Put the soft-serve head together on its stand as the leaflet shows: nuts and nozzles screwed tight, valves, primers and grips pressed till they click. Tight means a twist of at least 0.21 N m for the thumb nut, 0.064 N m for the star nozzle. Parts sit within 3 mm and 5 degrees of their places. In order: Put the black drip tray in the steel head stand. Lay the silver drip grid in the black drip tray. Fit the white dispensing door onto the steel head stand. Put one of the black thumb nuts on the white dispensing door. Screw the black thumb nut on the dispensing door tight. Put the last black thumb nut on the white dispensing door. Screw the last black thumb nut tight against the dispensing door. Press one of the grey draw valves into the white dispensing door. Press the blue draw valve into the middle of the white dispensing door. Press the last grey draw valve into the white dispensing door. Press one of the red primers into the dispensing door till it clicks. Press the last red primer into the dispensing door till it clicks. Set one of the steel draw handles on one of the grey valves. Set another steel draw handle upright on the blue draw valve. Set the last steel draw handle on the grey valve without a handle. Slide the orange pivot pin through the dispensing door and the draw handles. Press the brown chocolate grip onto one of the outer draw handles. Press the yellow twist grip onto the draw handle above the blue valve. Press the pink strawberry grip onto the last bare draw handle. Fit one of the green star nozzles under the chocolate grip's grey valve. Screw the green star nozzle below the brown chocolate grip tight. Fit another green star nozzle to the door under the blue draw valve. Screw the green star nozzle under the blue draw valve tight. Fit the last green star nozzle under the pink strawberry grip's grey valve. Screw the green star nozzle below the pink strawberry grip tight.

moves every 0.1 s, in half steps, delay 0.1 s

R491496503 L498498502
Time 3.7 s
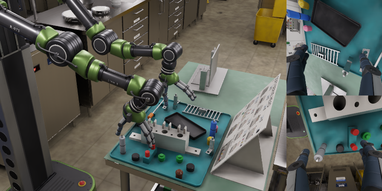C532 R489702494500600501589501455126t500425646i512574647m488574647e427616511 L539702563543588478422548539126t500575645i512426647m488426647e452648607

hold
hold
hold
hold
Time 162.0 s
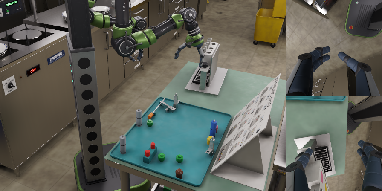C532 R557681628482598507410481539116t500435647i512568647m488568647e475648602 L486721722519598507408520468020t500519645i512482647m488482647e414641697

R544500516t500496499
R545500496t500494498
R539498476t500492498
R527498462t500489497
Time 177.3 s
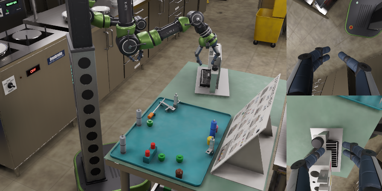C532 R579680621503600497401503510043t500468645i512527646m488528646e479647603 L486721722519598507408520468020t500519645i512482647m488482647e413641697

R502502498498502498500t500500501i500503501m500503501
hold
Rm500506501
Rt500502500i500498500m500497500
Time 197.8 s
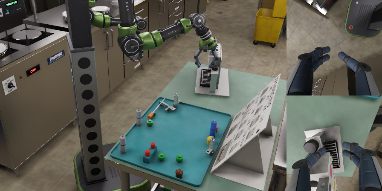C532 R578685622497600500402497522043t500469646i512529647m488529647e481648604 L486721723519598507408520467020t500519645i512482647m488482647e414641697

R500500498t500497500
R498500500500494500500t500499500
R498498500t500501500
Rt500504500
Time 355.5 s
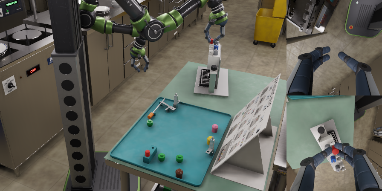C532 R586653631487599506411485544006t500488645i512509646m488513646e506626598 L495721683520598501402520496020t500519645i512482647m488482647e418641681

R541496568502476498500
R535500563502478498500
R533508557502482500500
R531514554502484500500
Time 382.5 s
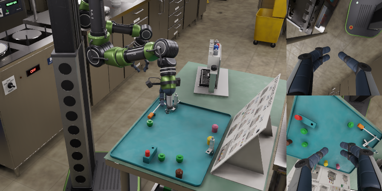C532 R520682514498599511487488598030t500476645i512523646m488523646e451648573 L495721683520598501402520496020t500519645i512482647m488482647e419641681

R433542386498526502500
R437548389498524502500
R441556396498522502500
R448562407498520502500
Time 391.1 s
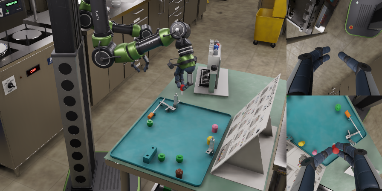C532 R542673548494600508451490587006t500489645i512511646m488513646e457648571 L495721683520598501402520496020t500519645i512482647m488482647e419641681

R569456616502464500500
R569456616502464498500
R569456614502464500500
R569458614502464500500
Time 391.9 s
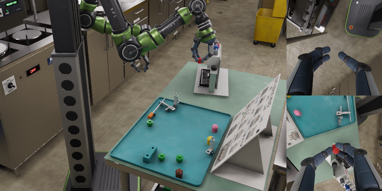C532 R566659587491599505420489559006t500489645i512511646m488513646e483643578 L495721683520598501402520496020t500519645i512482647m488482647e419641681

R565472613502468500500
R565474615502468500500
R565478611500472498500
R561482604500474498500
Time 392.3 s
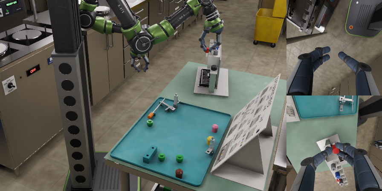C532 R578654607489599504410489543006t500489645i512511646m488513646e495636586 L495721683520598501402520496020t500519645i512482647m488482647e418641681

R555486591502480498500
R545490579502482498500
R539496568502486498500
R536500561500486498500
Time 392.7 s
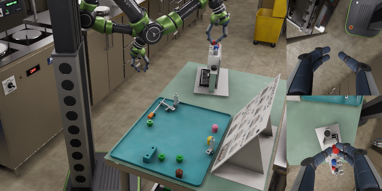C532 R588652624489599502405489530006t500489645i512511646m488513646e505629595 L495721683520598501402520496020t500519645i512482647m488482647e418641681

R533508557500488498500
R531514552500490498500
R528524546
R522532536
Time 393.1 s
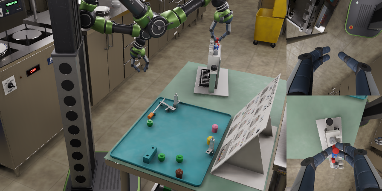C532 R594653634489599501403489523006t500489645i512511646m488513646e510623600 L495721683520598501402520496020t500519645i512482647m488482647e418641681

R514534523
R508532514502500500500
hold
R500508500
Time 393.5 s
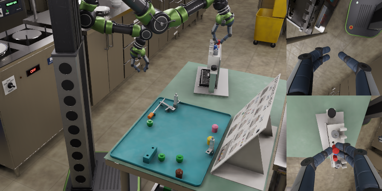C532 R597659639489599501403489522006t500489645i512511646m488513646e512620603 L495721683520598501402520496020t500519645i512482647m488482647e418641681

hold
R496500497
hold
hold
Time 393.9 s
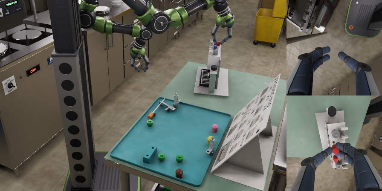C532 R597660640489599502403489522006t500489645i512511646m488513646e512620603 L495721683520598501402520496020t500519645i512482647m488482647e418641681

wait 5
R497498495
hold
hold
hold
hold
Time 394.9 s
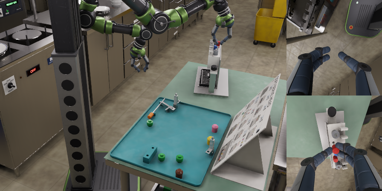C532 R597660639489599502403489522006t500489645i512511646m488513646e511621602 L495721683520598501402520496020t500519645i512482647m488482647e418641681

R498502498
R498506498
R496510497
R496512497
R496514497
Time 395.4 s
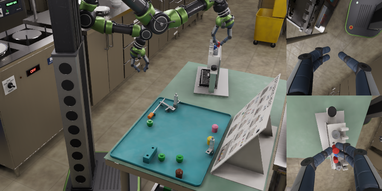C532 R597662639489599502403489522006t500489645i512511646m488513646e511621602 L495721683520598501402520496020t500519645i512482647m488482647e418641681

R498514498
R498514498
R498512498
R496512497t500514494m500486494
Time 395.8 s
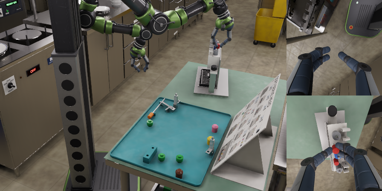C532 R597664639489599502403489522006t500489645i512511646m488513646e511621602 L495721683520598501402520496020t500519645i512482647m488482647e418641681

R496514497
R498514498
R498514498
R498514498
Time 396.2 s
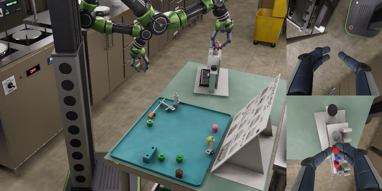C532 R597667639489599502403489522006t500489645i512511646m488513646e511622602 L495721683520598501402520496020t500519645i512482647m488482647e418641681

R496514497
R496512497
R496512497
R496512497
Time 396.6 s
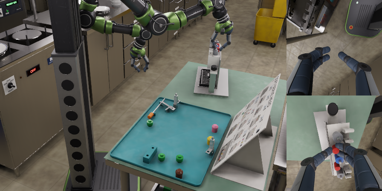C532 R597669639489599502403489522006t500489645i512511646m488513646e510622602 L495721683520598501402520496020t500519645i512482647m488482647e418641681

R496514497
R496516497
R496518497
R498524498
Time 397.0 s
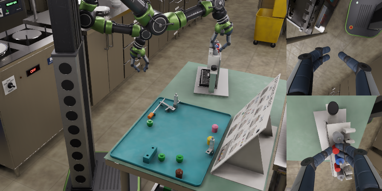C532 R597670640489599502403489522006t500489645i512511646m488513645e510622602 L495721683520598501402520496020t500519645i512482647m488482647e418641681

R498498498
Rt500515493m500489496
hold
hold
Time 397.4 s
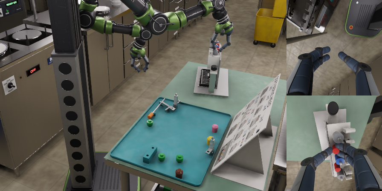C532 R597670639489599502403489522006t500489645i512511646m488513646e511622602 L495722683520598501402520496020t500519645i512482647m488482647e419641681

R496500497
hold
R496498497
R496494497
R496492497
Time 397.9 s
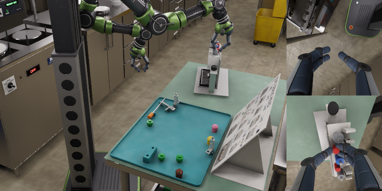C532 R597670639489599502403489522006t500489644i512511646m488513646e510622602 L495721683520598501402520496020t500519645i512482647m488482647e418641681

hold
hold
hold
R496498497
hold
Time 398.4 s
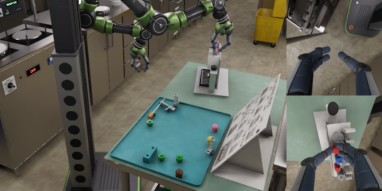C532 R597670639489599502403489522006t500489645i512511646m488513646e510622602 L495721683520598501402520496020t500519645i512482647m488482647e418641681

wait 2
Rt500509496i500493497m500492497
Rt500502500i500499500m500499500
Rt500499500i500501500m500501500
Rt500498500i500503500m500503500
R496498497t500498500
Rm500502500
Rt500499500i500503500
hold
R496492497m500501500
R496480499i500504501
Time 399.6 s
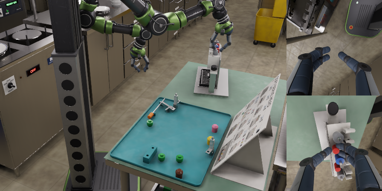C532 R597670639489599502403489522012t500486645i512513646m488517646e510622602 L496721683520598501402520496020t500519645i512482647m488482647e418641681

R494462497m500501500
R496442491t500499500m500499500
R491432472500504500500t500498500
R487434439500518500500
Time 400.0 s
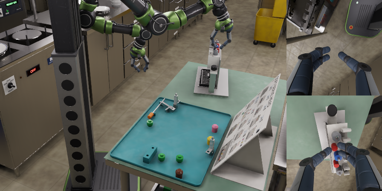C532 R597665639489599502403489522015t500485645i512516647m488517646e510622602 L495721683520598501402520496020t500519645i512482647m488482647e418641681

R479450403502534500500t500498500
R472472371502550500500
R468494352504560501500
R463510341504568501500
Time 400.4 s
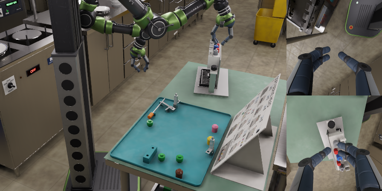C532 R595656626490599505408489537016t500483645i512517647m488516646e509625596 L495721684520598501402520496020t500519645i512482647m488482647e418641681

R463522341504572501500
R463528343504576501500
R465530345502580500500
R466532348502582500500
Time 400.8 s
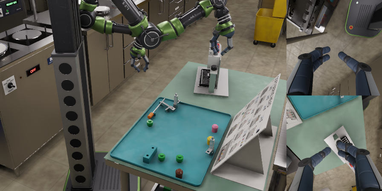C532 R589659599493599511430487570017t500483645i512517647m488516646e503633585 L495721683520598501402520496020t500519645i512482647m488482647e418641681

R468536350502584498500
R467542354502586498500
R467544356503586496500
R463546355503586496500
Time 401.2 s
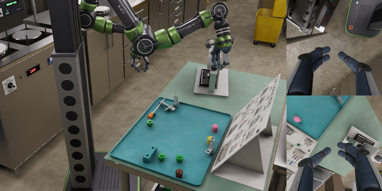C532 R584665574501599515472485595017t500483645i512517647m488516646e498636575 L495721683520598501402520496020t500519645i512482647m488482647e418641681

R461546353503586496500
R461546355501586496500
R463546355500584498500
R465548358500582498500
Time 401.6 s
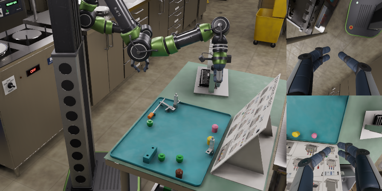C532 R579673548511598515522483596017t500483645i512517647m488516646e494638567 L495721683520598501402520496020t500519645i512482647m488482647e418641681

R465550356501580496500
R465548356499578496500
R465548356499574496500
R464550359496570497500
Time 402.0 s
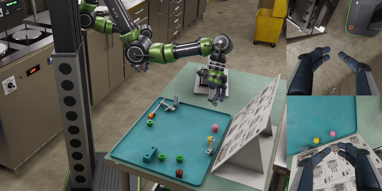C532 R573681524518598509564481575017t500483645i512517647m488516646e493638558 L495721683520598501402520496020t500519645i512482647m488482647e418641681

R465552368496564497500
R469550387498554498500
R475546410498542498500
R483542436498528500500
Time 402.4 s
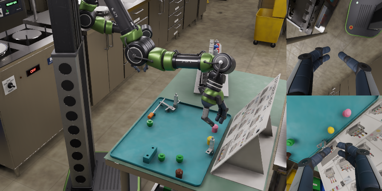C532 R568691500522598500587481545017t500483645i512517647m488516646e495635549 L495721683520598501402520496020t500519645i512482647m488482647e418641681

R489536459498516500500
R494522479
hold
hold
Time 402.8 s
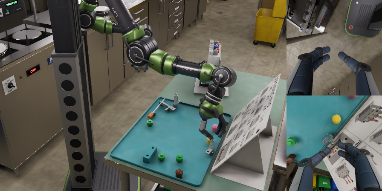C532 R566697491522598497592481534017t500483645i512517647m488516646e497632544 L495721683520598501402520496020t500519645i512482647m488482647e418641681

hold
hold
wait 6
R497498506
hold
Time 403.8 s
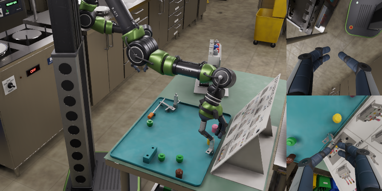C532 R566698491522598497592481534017t500483645i512517647m488516646e497632544 L495721683520598501402520496020t500519645i512482647m488482647e418641681

hold
hold
R499510504t500497500i500503500m500503500
R499522508500502500500t500492500i500507500m500508500
R499538508i500507500
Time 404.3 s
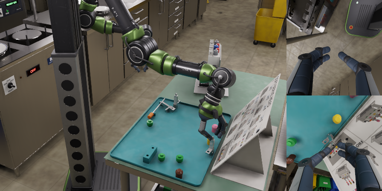C532 R566698491522598496592481534018t500482645i512517647m488517646e497633545 L495721683520598501402520496020t500519645i512482647m488482647e418641681

R497544508
R497540506
R497528504
hold
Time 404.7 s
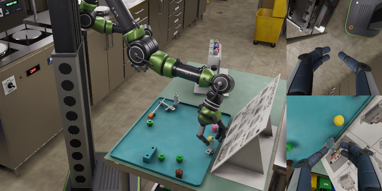C532 R566705492521598496592481533032t500475645i512524647m488524646e497632545 L495721683520598501402520496020t500519645i512482647m488482647e418641681

R498504502
hold
hold
Rt500504501i500495500m500496501
Rt500504501
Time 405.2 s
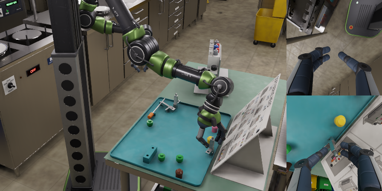C532 R566707492522598496592481533032t500475645i512524647m488524646e498632544 L495721683520598501402520496020t500519645i512482647m488482647e418641681

Rt500505500i500495500m500496500
Rt500506500i500494500m500494500
Rt500506500i500495500m500494500
Rt500506500i500494500m500495500
